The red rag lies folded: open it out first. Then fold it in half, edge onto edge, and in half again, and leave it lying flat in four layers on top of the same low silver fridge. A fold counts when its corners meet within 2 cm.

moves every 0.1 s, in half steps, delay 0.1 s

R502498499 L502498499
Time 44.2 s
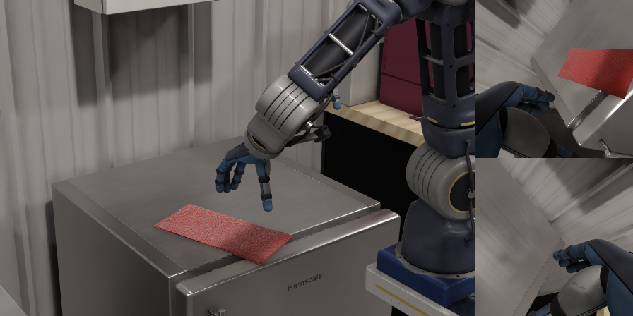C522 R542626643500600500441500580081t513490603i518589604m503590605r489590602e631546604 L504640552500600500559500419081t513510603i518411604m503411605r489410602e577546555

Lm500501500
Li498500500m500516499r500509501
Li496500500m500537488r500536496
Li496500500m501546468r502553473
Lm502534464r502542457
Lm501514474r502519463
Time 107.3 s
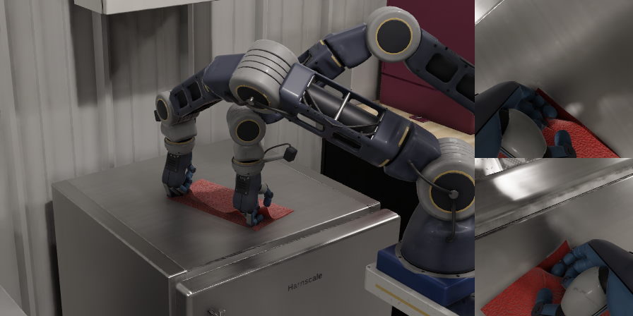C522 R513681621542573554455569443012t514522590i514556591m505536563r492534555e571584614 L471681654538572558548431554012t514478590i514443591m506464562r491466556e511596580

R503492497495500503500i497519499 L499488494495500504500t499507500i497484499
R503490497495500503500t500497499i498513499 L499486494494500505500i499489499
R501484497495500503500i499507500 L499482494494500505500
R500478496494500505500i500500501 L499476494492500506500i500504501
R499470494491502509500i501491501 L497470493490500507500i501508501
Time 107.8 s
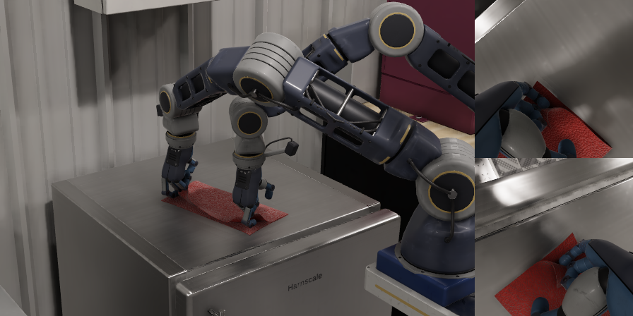C522 R513678620539577550453564439032t514513590i512578591m505536563r492534555e573582616 L470678653535577553551437558030t513487590i512425591m506464562r491467556e513592582

R497466493489500510500i501489500 L497464493489498510500i501508501
R497474493492500506500 L497472493491498509500
hold
R502498499498500501500i500498500
hold
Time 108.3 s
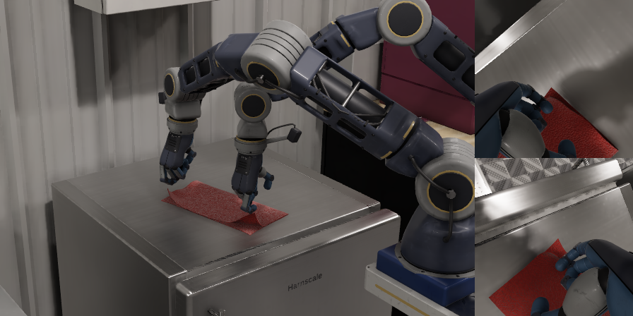C522 R512673619535582545450557435026t514513590i513566591m505536563r492534555e576579618 L469673651530582548554444563026t513487590i513434592m506464562r491467556e516588583

hold
R502498499
hold
R504496500
R527484516496510506500 L504500498495500504500e509494514
R559470537493522514500 L505506496489502510500
R575460547493526519500 L505508497485502511500
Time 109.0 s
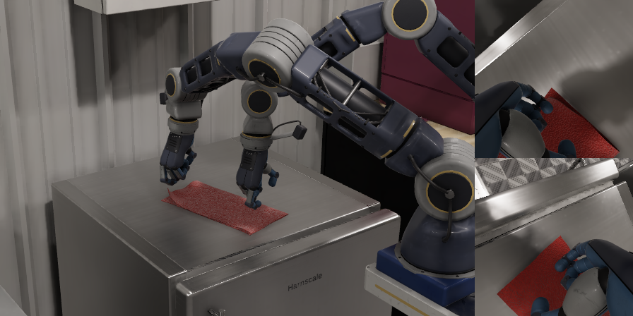C522 R518670623534585539442552438026t514513590i513565591m505536563r492534555e583572621 L469673651528585544556448565026t513487590i513434592m506464562r491467556e518587586

R577458548491528518500 L505508496485502511500
R577458548491528518500 L506508495485502511500
R577460548491528518500 L506508493486500513500
R576462546491528518500 L505508496486500513500
R576464549491528518500 L503508497485502511500
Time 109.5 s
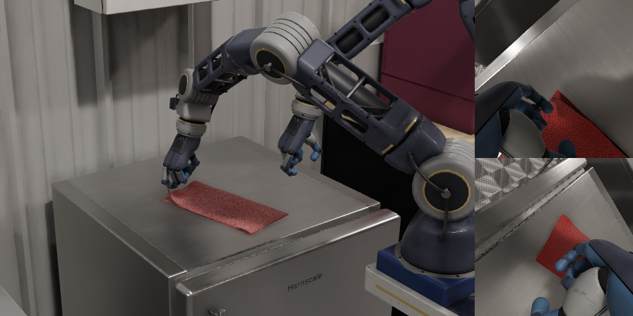C522 R538659635527593524419535453026t514513590i513565591m505536563r492534555e608556626 L470677650518593532562464570026t513487590i513434592m506464562r491467556e521586592

R577470548491528518500 L501510497490502507500
R577474548491528518500 L499512498497500503500
R577478548491526518500 L497512497
R577482548492526517500 L497512497
R577484548492528517500e553484476 L495512498
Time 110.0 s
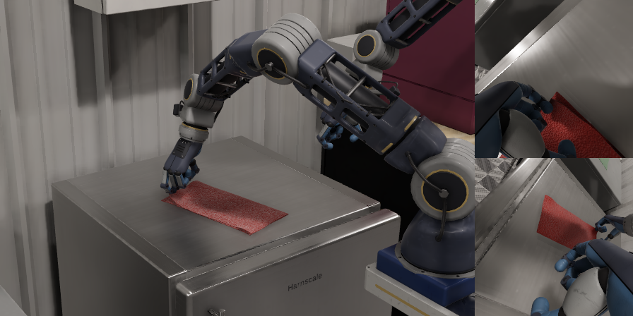C522 R559653649514598510405516474026t514513590i513565591m505536563r492534555e630549624 L469680649515595528563469571026t513487590i513434592m506464562r491467556e521588595

R577484548491528518500 L495512498
R577482548491528518500 L496510500
R576484544491528518500 L496510500
R551488529494518511500 L497506499
L499502498
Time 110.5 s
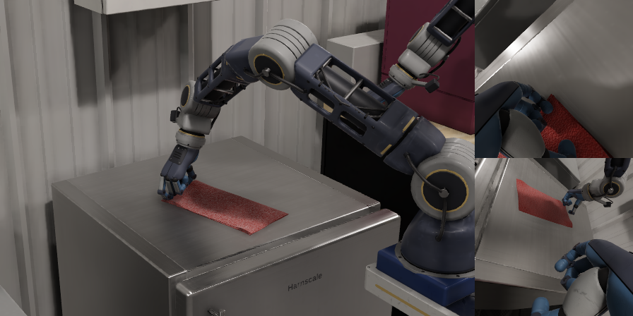C522 R577649660500600501400500497026t514513590i513565591m505536563r492534555e639546617 L467684649515595528563469571026t513487590i513434592m506464562r491467556e519590595

hold
R502500499500500500500
hold
Li500501499
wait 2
L501498497
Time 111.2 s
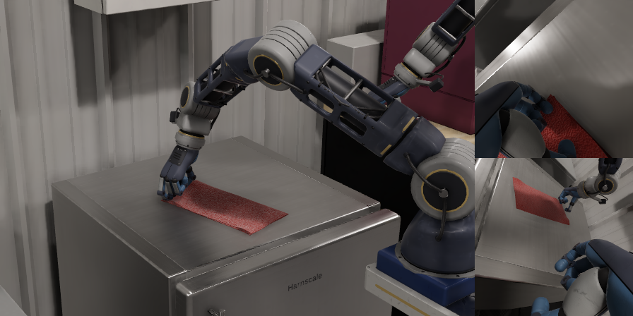C522 R578649660500600500400500498026t514513590i513565591m505536563r492534555e639546617 L467684649515595528563469571025t513487590i513435591m506464562r491467556e519591595

hold
L501498497
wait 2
L502482499
L505466497
L510462498495492503500
L515464500488486503500
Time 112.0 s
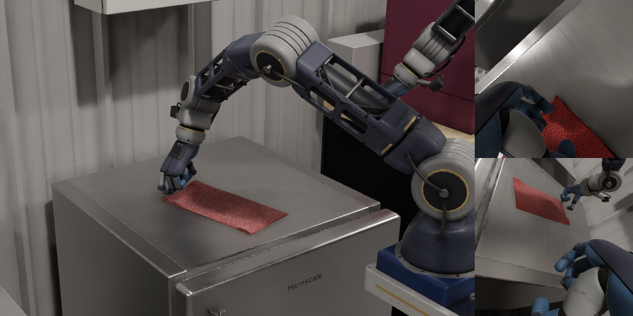C522 R578649660500600500400500498026t514513590i513565591m505536563r492534555e639546617 L468678648514595527562471573025t513487590i513435591m506464562r491467556e521588595

L520464500485482505500
L521466497483480506500
L515478500488486503500
hold
hold
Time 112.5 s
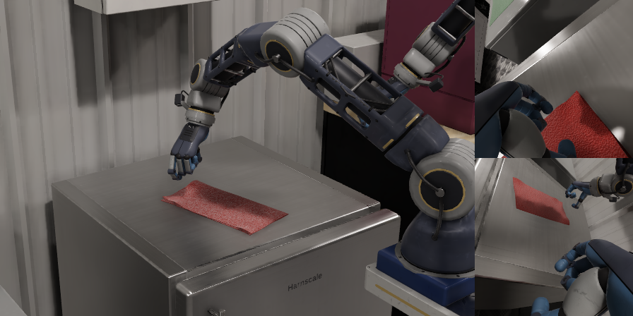C522 R578649660500600500400500498026t514513590i513565591m505536563r492534555e639546617 L471672648508598517552481583025t513487590i513435591m506464562r491467556e525586600

L501500497
Li500499501
Lt501501503i500497505m499500504r500500501
L502498499t502507510i500490511m499496519r500501511
Lt502515513i502482512m498476537r499489534
Lt499520509i503481507m498456536r498463544
Lt499515503i504489502m498457521r498449533
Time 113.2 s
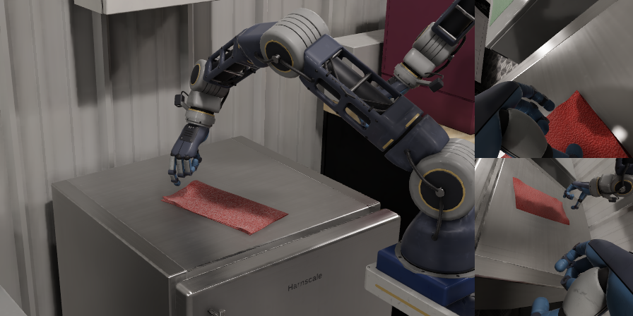C522 R578649660500600500400500498026t514513590i513565591m505536563r492534555e639546617 L472672648508598517552481583051t515498603i514418604m503451593r491464581e525586600

Lt498507500i503496500m501472506r499457512
Lt499503499m501485500r500479500
Lr500490498
L506498495500498500500t500492501i500505501m500506499r500502499
L533498476494486501500t500484501i500511501m500511500r500509499
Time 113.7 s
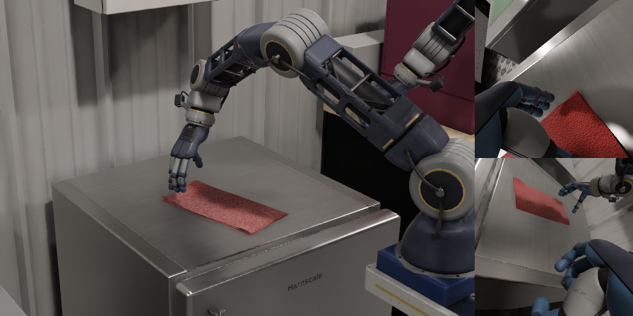C522 R578649660500600500400500498026t514513590i513565591m505536563r492534555e639546617 L472672648508598517552481583081t513509603i518411604m504411605r489412603e525586600

L559498457488474503500i500514501m500512500r500510499
L572498451486470504500t500489500i500511500m500512500r500511500
L575500448486470502500t500488500i500511500m500512500r500512500
L575504448486472502500t500494500i500511500m500511500r500512500
L573508448488476503500t500495500i500504500m500505500r500505500
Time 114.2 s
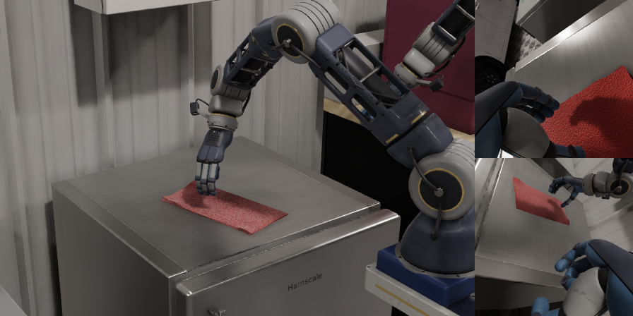C522 R578649660500600500400500498026t514513590i513565591m505536563r492534555e639546617 L488673636502600508531492595045t513488605i517431606m504431605r489430602e532577599

L571508449490478502500t500497500i500504500m500504500r500504500
L566508452491480500500t500492499i500505499m500502499
L541504470494488501500t500499500i500503500m500501500
L515500489
L503500497499500498500
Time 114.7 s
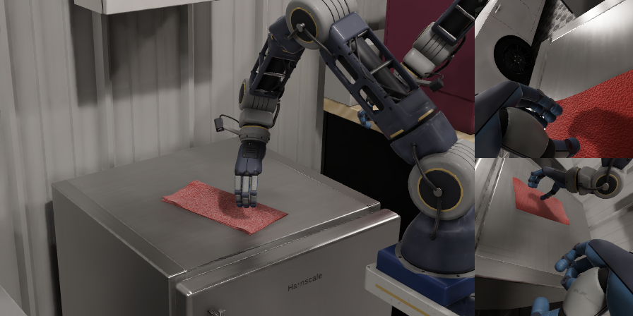C522 R578649660500600500400500498026t514513590i513565591m505536563r492534555e639546617 L503675625499600500515500599033t513483604i517438605m504436605r489436602e536572598

Lt500501500
L500498500
L500500500
L502512499
L502522499498500501500
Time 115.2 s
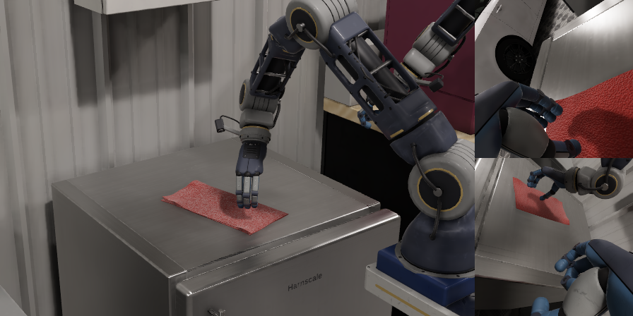C522 R578649660500600500400500498026t514513590i513565591m505536563r492534555e639546617 L503676625500600500515500599035t513484605i517437606m504436605r489436602e535573598

L501528502496500502500
L501526502496500502500
L502516499
hold
hold
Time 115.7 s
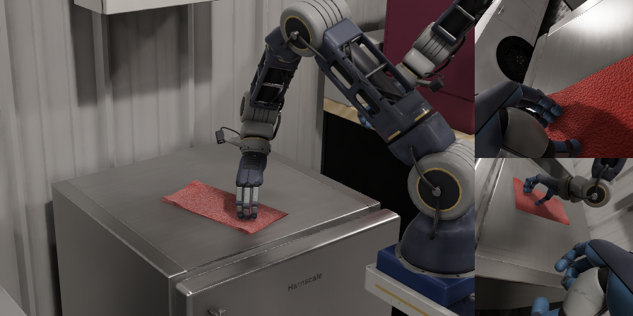C522 R578649660500600500400500498026t514513590i513565591m505536563r492534555e639546617 L503682625499600498515502599035t513484605i517437606m504436605r489436602e534577601

hold
hold
hold
L500500500
hold
L501500497
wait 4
L490498493500512500500
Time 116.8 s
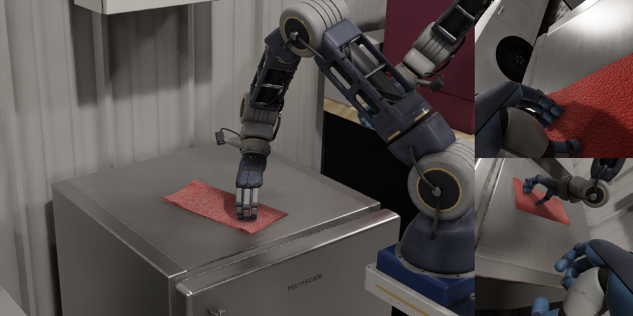C522 R578649660500600500400500498026t514513590i513565591m505536563r492534555e639546617 L503682625499600498515502599035t513485605i517437606m504436605r489436602e533577601

L476500487500526500500
L469500481500534500500
L468500479500536500500
L467500480498536501500
L466500478498536501500
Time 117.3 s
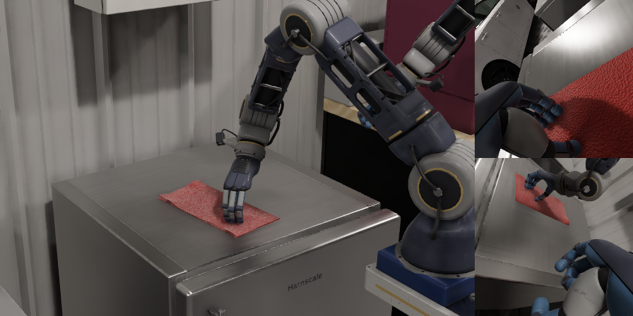C522 R578649660500600500400500498026t514513590i513565591m505536563r492534555e639546617 L496682621499600498541502591036t512485605i517437606m504436605r489436602e533575597

L466500478500536500500
L468502479500536500500t501499500
L467500480500536500500t501498500
L467500480500536500500
L467502480501536502500
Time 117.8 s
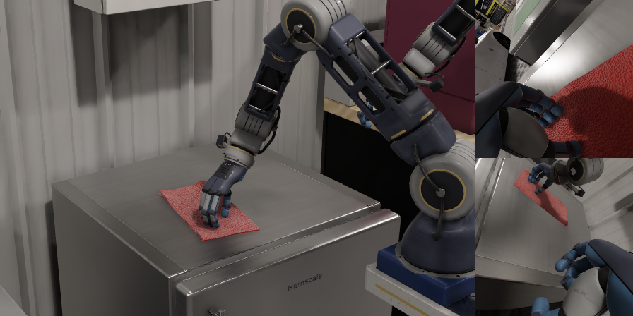C522 R578649660500600500400500498026t514513590i513565591m505536563r492534555e639546617 L486682616499600498570502572036t513485605i517437606m504436605r489436602e533572591

L468500478499536503500
L468500478498536501500i500499500
L467502480500536500500t500498500
L467502480500536500500
L466500478501536502500
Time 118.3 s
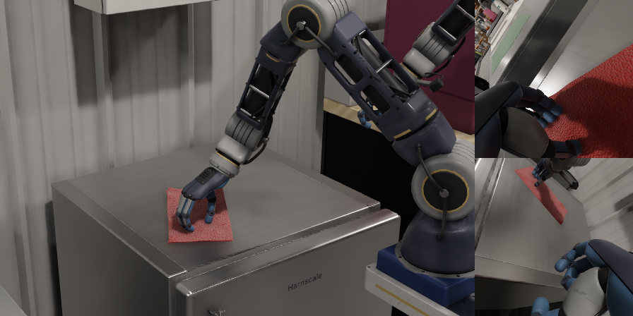C522 R578649660500600500400500498026t514513590i513565591m505536563r492534555e639546617 L477682611498600498590502543036t513485605i517437606m504436605r489436602e533570585

L466500478501536502500
L466500478500536500500
L467500480500536500500
L467500480501536502500t499498500
L466500478501536502500
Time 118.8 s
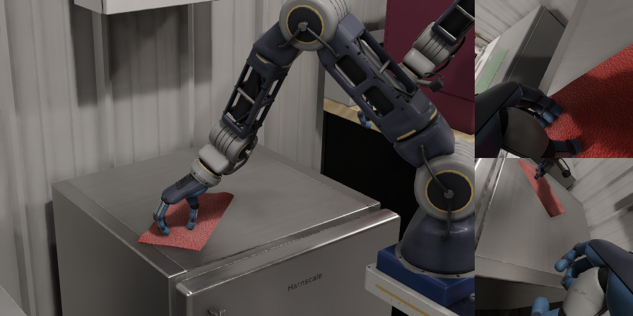C522 R578649660500600500400500498026t514513590i513565591m505536563r492534555e639546617 L467682606498600499599502510035t513484605i517437606m504436605r489436602e530569577

L466502478501536502500
L467502480501536502500
L467500480500536500500t499500500
L464500479500536500500
L467500480501534502500
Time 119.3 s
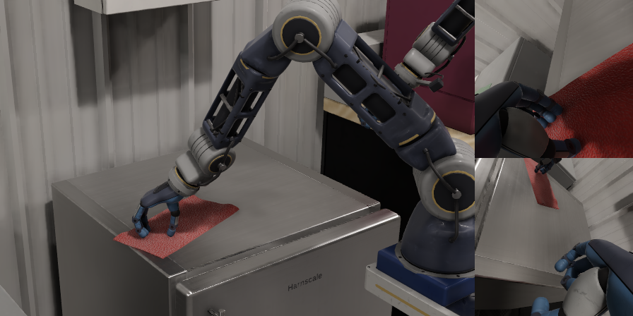C522 R578649660500600500400500498026t514513590i513565591m505536563r492534555e639546617 L458682601498600500597502475035t513484605i517437606m504436605r489436602e525572565

L475500485501524502500
hold
L497500499503502501500
Lt498500500
Lt498500499
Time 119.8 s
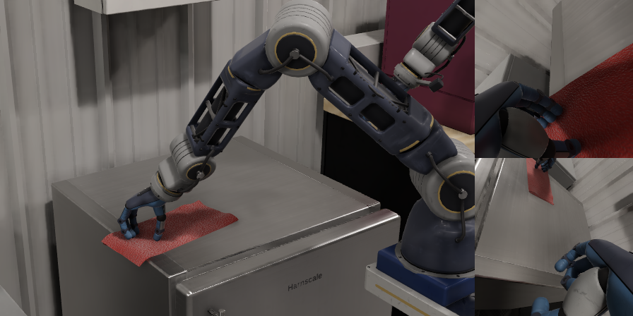C522 R578649660500600500400500498026t514513590i513565591m505536563r492534555e639546617 L454682599497600501592503461035t513484605i517437606m504436605r489436602e523574559

hold
hold
L499484498t499503500i500498500m500498500r500498500
L499472498499498498500t500504501i500497500
L496474495500488491500
L492484493503476483500t501501501i500499500
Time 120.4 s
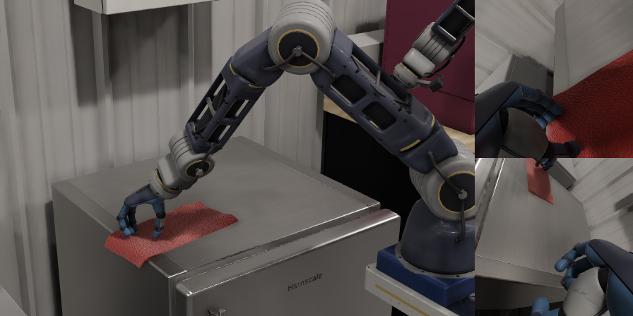C522 R578649660500600500400500498026t514513590i513565591m505536563r492534555e639546617 L454679598499600501593501463040t511487604i517435606m504435605r489435602e526571565

L490488492506472480500t501500500
L489490490506472480500
L488492488503472479500
L486494489503472479500
L488494488503472479500
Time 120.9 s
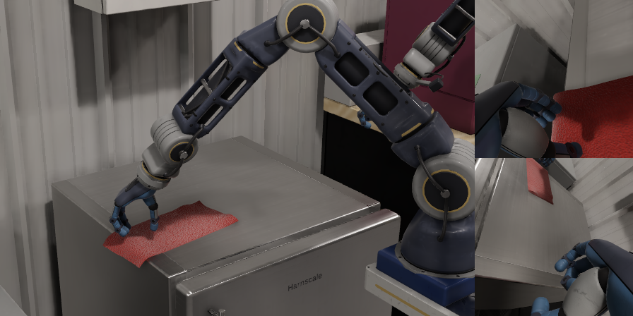C522 R578649660500600500400500498026t514513590i513565591m505536563r492534555e639546617 L451677596518598507598483488041t512487605i517434606m504434605r489434602e529574587

L490496487503472479500
L490496487503472479500
L490496487503472479500
L488496488503472479500
L488496488503472479500
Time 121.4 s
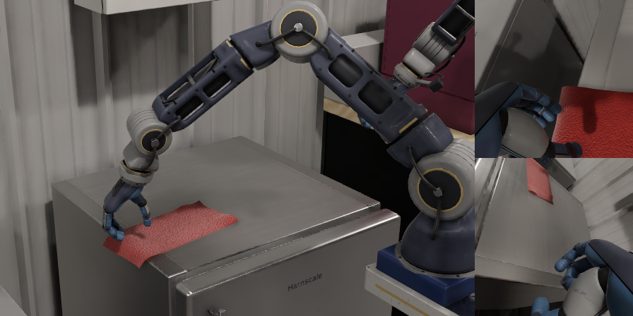C522 R578649660500600500400500498026t514513590i513565591m505536563r492534555e639546617 L448676594535592518592463513041t512487604i517434606m504434605r489434602e525583594

L490496487503472479500
L490496487503472479500
L490498487505472478500
L490498487505472478500
L490496487506472480500
